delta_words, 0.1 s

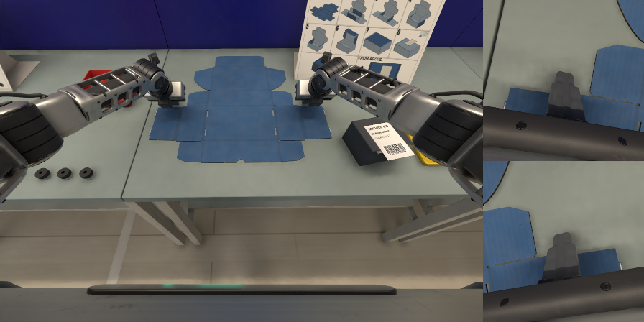R 222 490 565, 0 85 53, 100 0 1, 0. L -229 491 559, 0 85 53, 100 0 0, 0. Base. Head 0 57. Camera 507, 0 84 54, 100 0 0

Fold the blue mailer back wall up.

R down 2 near 2 tipaway 0 open 1 L down 1 near 2 tipaway 0 open 1 B500500500
